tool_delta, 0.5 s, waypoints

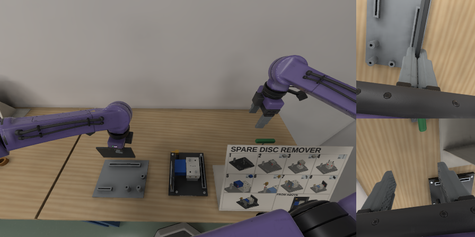R 310 442 385, -1 100 1, -1 1 -100, 68. L -233 531 296, -25 97 1, 2 0 100, 5. Base. Camera 704, 0 76 65, 100 0 0

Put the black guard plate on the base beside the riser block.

R500500500 L507500467500500500495 B500500500
